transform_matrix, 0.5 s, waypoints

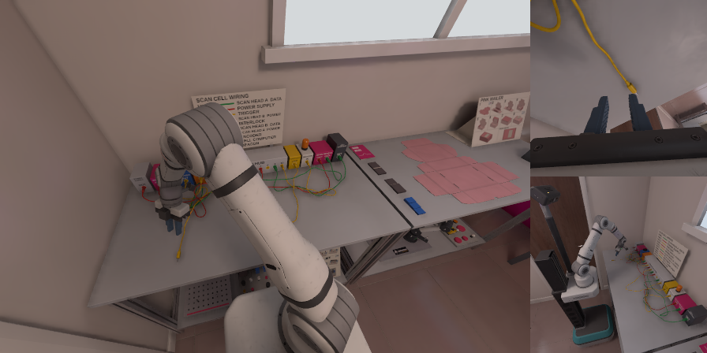R 434 378 93, -28 20 -94, -58 -81 0, 28. Base. Camera 3 132 727, 70 -16 -70, -22 -97 0
matrix: 0.766 -0.580 -0.276 0.434 -0.545 -0.815 0.199 0.378 -0.341 -0.002 -0.940 0.093; gripper: 0.028
base: 0.000 0.000 0.000

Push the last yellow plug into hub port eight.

matrix: 0.934 -0.113 -0.339 0.379 -0.107 -0.994 0.038 0.381 -0.341 0.001 -0.940 0.067
